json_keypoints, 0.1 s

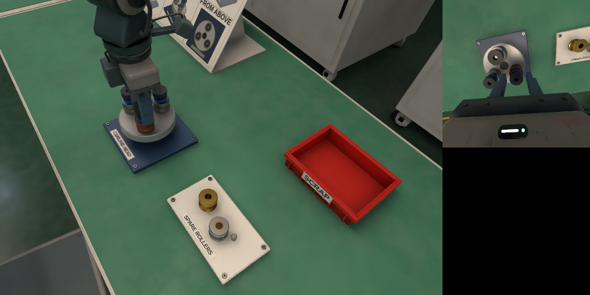R 487 0 115, 0 -1 -100, 1 -100 1, 42. Base. Camera 398 -412 528, 33 51 -79, 87 -48 5
{"arm": {"points": [486.8, 0.7, 234.7, 486.9, 31.0, 114.5, 487.6, -30.9, 114.8]}, "base": [0.0, 0.0, 0.000]}

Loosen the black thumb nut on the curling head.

{"base": [0.1, 0.0, 0.000]}
